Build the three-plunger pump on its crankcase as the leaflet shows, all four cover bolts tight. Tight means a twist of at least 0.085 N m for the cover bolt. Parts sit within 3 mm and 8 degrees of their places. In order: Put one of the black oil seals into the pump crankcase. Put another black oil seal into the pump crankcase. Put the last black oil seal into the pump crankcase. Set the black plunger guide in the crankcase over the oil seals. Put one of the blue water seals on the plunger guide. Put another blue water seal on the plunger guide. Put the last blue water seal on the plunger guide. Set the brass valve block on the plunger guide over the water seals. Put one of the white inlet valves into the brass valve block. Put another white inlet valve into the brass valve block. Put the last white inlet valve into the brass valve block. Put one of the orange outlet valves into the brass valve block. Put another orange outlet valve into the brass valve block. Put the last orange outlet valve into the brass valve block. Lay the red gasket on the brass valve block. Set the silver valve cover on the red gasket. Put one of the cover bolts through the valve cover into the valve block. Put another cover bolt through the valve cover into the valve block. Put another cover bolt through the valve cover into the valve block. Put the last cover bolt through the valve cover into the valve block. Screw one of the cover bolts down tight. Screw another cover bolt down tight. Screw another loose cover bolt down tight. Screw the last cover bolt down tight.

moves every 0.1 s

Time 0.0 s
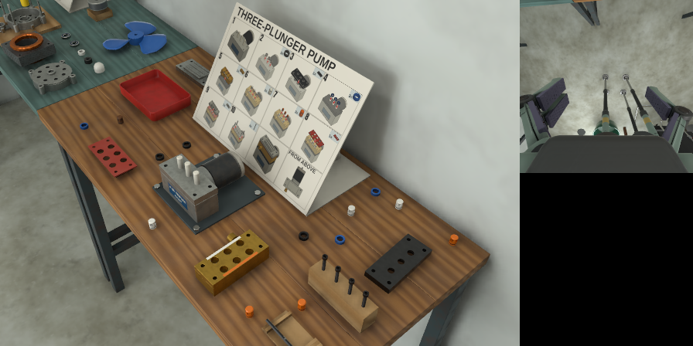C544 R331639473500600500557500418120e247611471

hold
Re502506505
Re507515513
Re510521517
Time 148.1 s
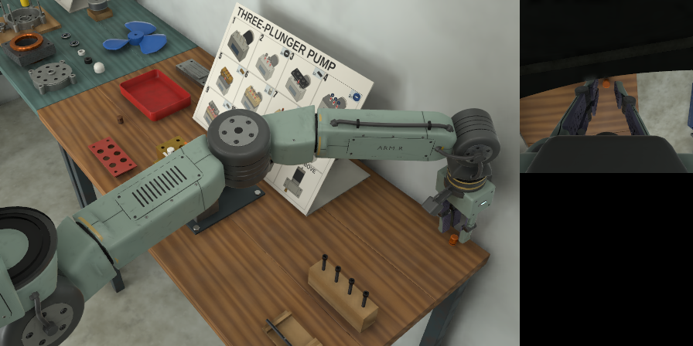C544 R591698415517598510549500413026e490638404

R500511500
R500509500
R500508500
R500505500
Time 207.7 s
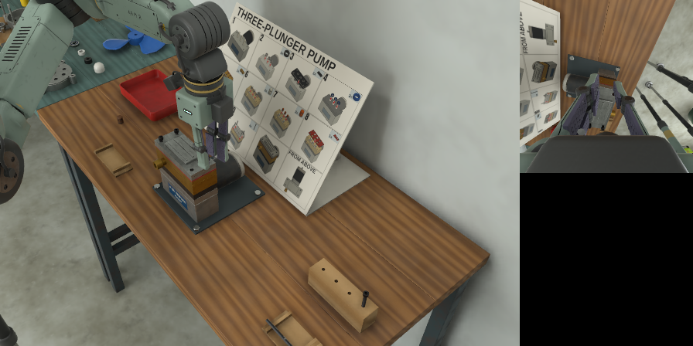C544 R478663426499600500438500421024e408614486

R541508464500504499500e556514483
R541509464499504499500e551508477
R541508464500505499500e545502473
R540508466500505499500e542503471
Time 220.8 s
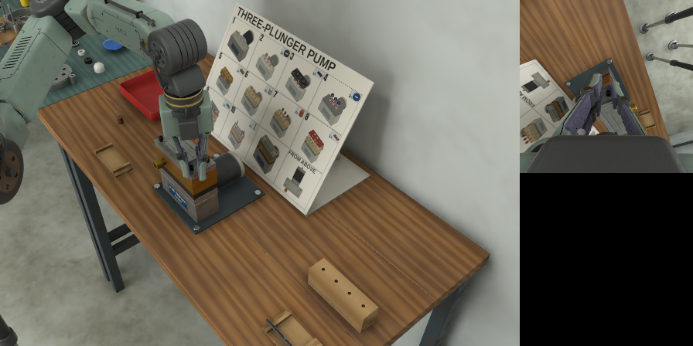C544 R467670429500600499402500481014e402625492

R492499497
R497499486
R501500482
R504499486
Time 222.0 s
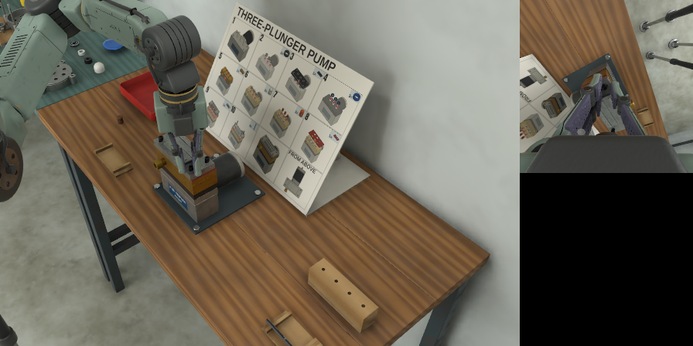C544 R465669430501600500402501481015e400623492

R501500482e514494494
R504500487e514496495
R507500496e509499497
R508500507e501502500
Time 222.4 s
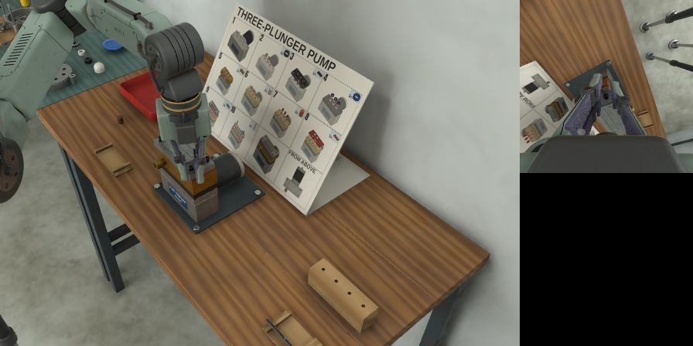C544 R467669426500600500402501481014e405622490

R505500514e494504503
R497500514
R491500513
R488500508
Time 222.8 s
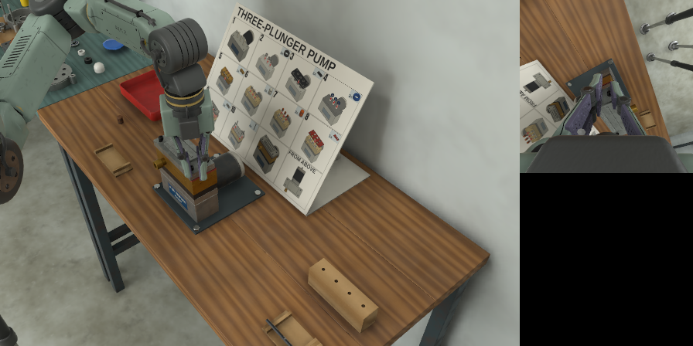C544 R468669428501600498402501482014e402624491

R490500502
R496501488
R500501483
R504501487
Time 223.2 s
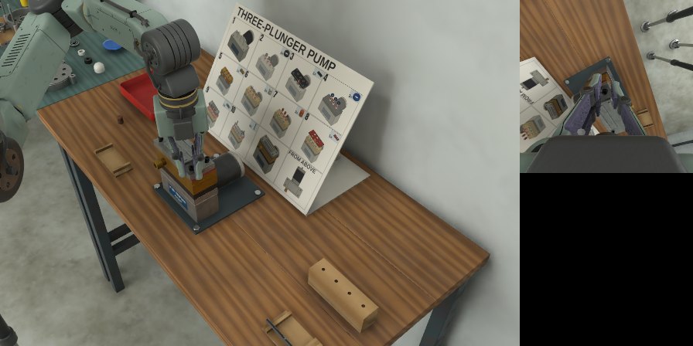C544 R466669427501600500402501481015e403622491

R507501496
R507500507e501500499
R504500514e493501502
R497500514
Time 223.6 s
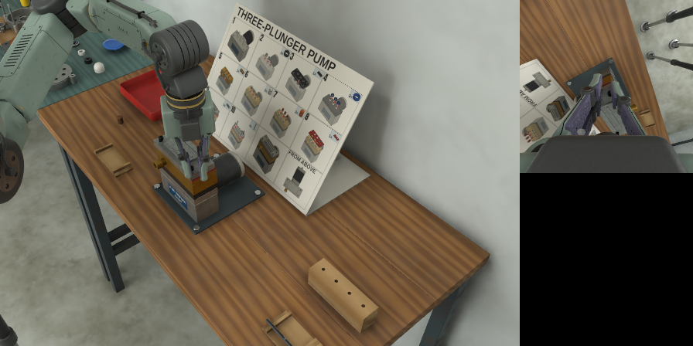C544 R468670428500600499402500481014e404623491

R491500513
R489500508
R492500497
R498500486
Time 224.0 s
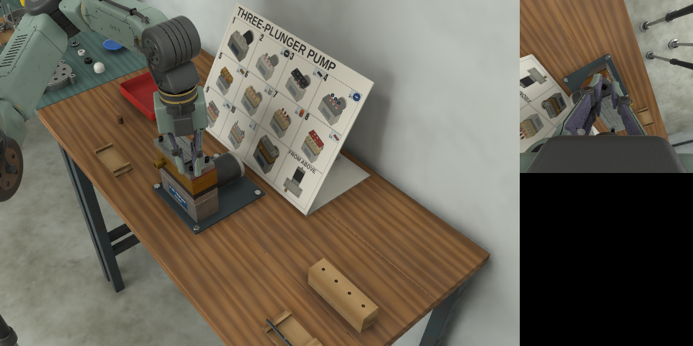C544 R465669430501600500402501481014e400623492

R500500483
R501501491
R501501504
R502501508
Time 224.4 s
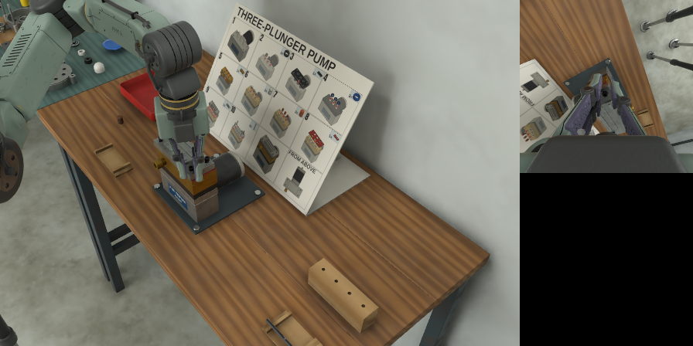C544 R466669427501600500402501481014e403623491

hold
hold
hold
R503499495e505494496
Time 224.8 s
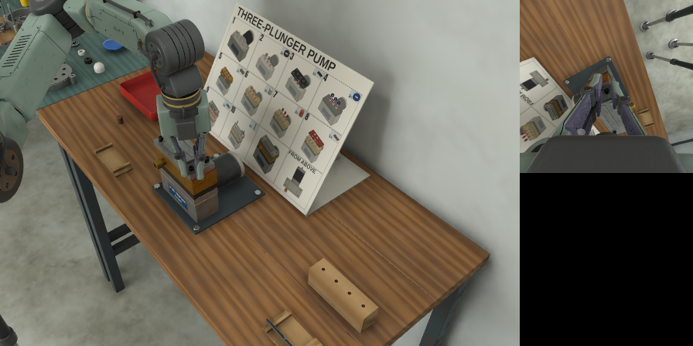C544 R467670428500600500402500481014e403623491

R506499491
R505500499
R502501510
R496500514
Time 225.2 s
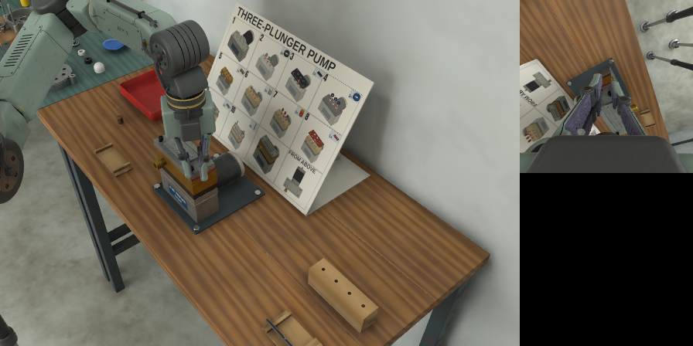C544 R468669428500600499402500481014e404623491

R491500513
R489501508
R492501497
R497500486
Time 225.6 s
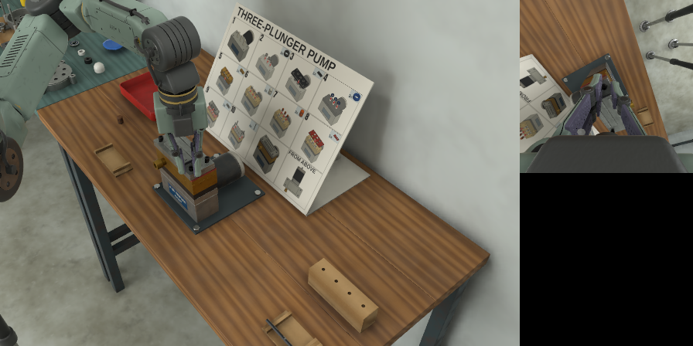C544 R465670430501600500402501480015e401624492

R501499482e512491494
R504500486
R507501496
R508500507
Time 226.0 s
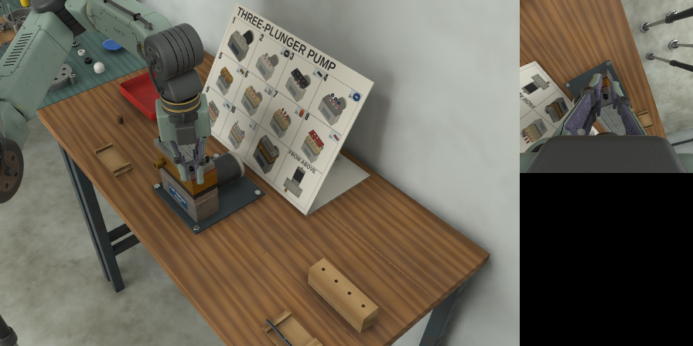C544 R467670425501600500402501481014e405622490

R505500513
R497500513
R491501512
R488501508
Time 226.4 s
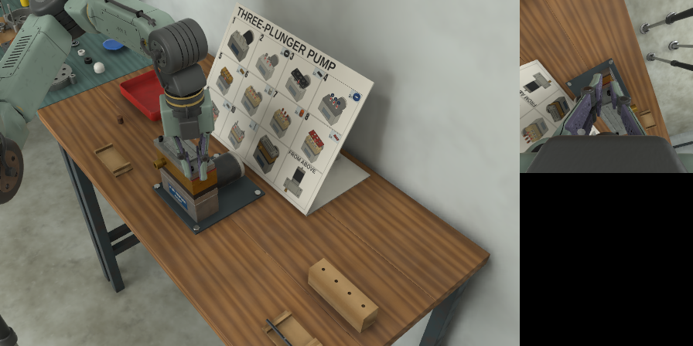C544 R468669428501600498402501482013e403624491

R489500503
R496500491e505492496
R500500484e511490494
R504500487
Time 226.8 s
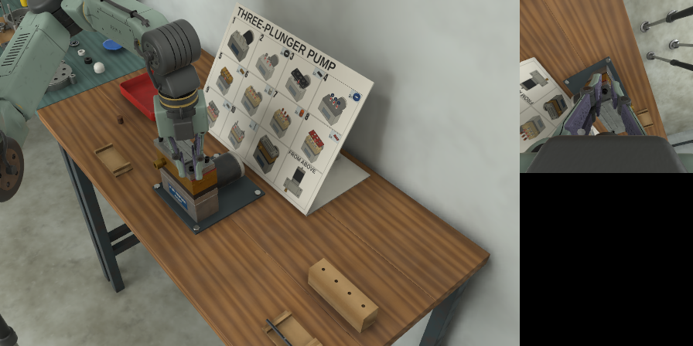C544 R466669427501600500402501481015e403622491

R507501497
R507500507
R504500513
R497500513
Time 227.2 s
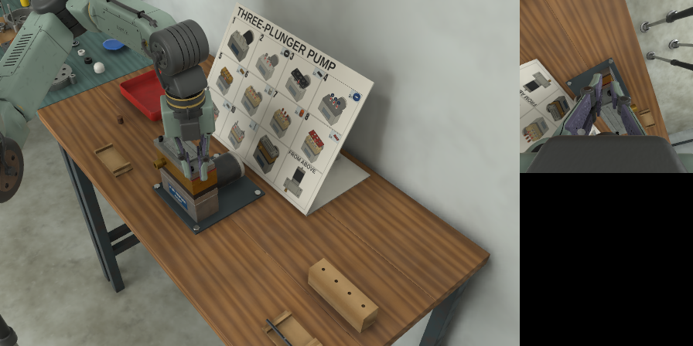C544 R468669428500600499402500481014e404623491

R491500513
R490501509
R492501496
R497500486e507492495
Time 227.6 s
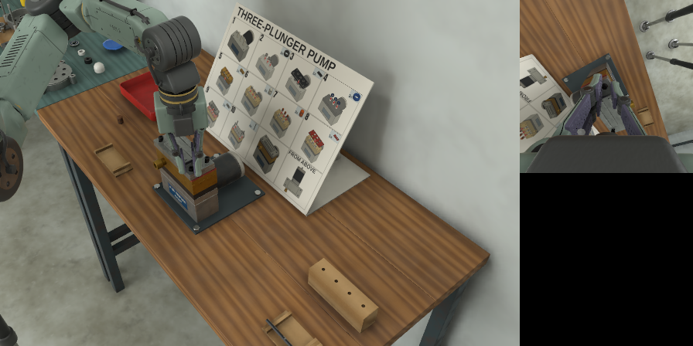C544 R465670430501600500402501481015e401624492

R500499483
R502499489
R503499497
R502500504
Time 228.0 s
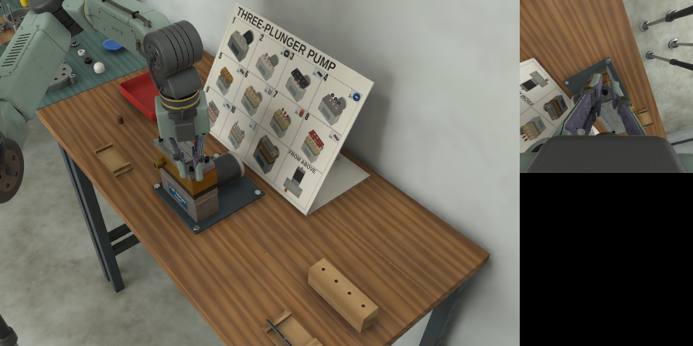C544 R466669427500600500402500481014e403622491

hold
hold
hold
R500500501500490500503
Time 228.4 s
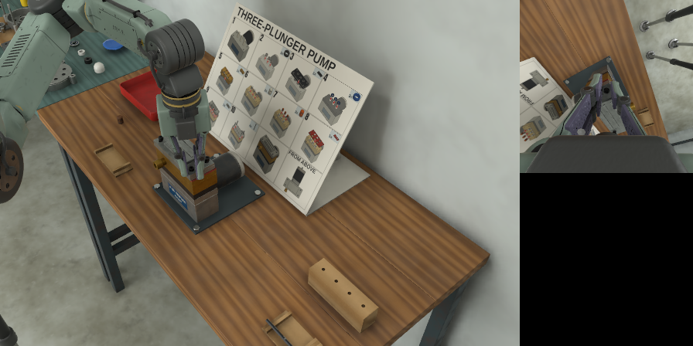C544 R466669428500600500402500481014e403623491

R501500502500479500500e494488497
R501500502500475500500
R501500501500476500483
R500500501500485500500
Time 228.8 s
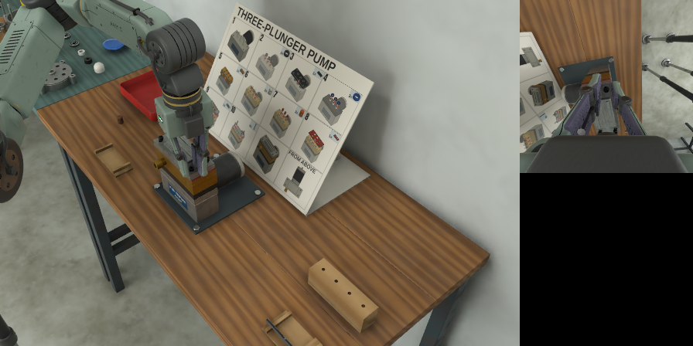C544 R467670429500600500413500450016e400618490

R500500500500494500500
hold
hold
hold
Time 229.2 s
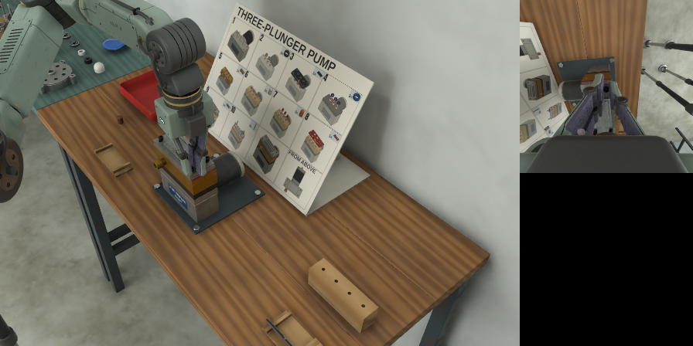C544 R467670429500600500416500445008e400617490

hold
hold
R500500500500502500500
R500500499500509500500
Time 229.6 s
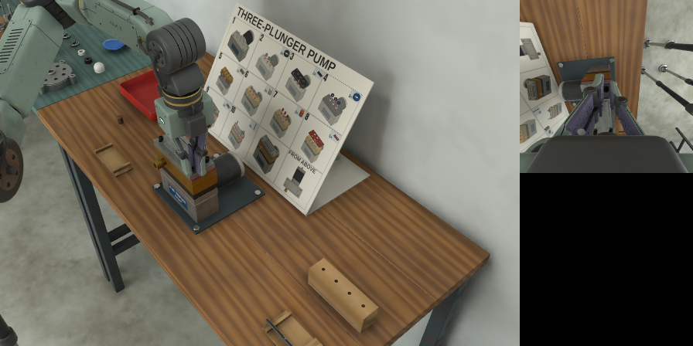C544 R467670429500600500416500446008e400617490

R499500499500515500500e502506502
R499500499500516500500
R499500499500514500500
R500500500499509500500
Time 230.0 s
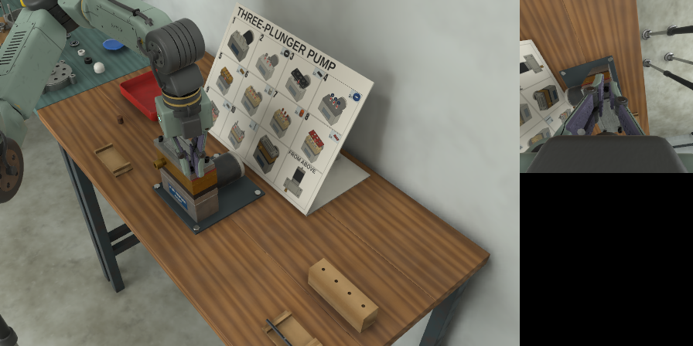C544 R467670429500600500407500464008e401620491

hold
hold
R500500499500509500500
R499500499500516500500e504506501
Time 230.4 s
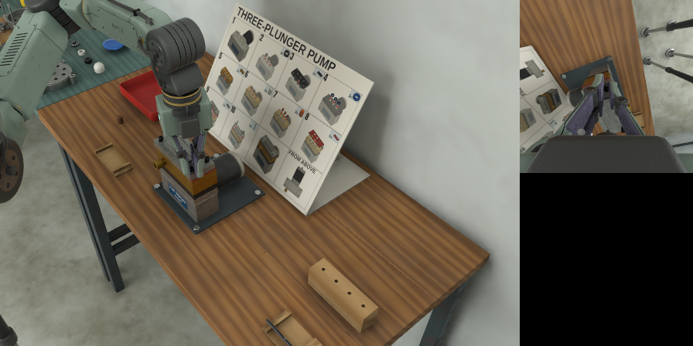C544 R466670429500600500404500472008e402622491

R499500499500517500500
R499500499500515500500
R500500499500510500500
hold
